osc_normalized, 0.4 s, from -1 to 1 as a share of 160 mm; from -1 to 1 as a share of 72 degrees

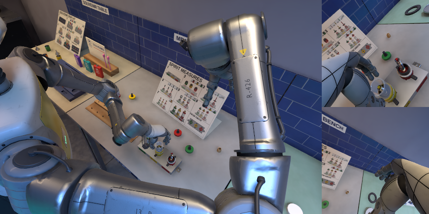R 600 -207 500, 0 0 -100, 100 0 0, 104, tips 9 -10 133, 25 112 135, 7 113 135, -11 113 131. L 478 -43 94, 0 1 -100, -100 -2 0, 52, tips 13 -17 134, 25 -85 135, 7 -85 136, -11 -43 71. Base. Camera 226 -494 892, 35 60 -72, 87 -49 1

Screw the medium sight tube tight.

[0.000, 0.000, 0.000, 0.000, 0.000, 0.000, -1.00, 0.000, 0.000, 0.000, 0.000, 0.000, 0.000, 0.000, 0.000, 0.000, 0.000, 0.000, 0.000, 0.001, -0.005, 0.001, 0.000, 0.000, 0.000, 0.27, 0.009, -0.047, 0.000, 0.000, 0.049, 0.000, 0.000, 0.054, 0.000, 0.000, 0.000, 0.000, 0.000, 0.000, 0.000]
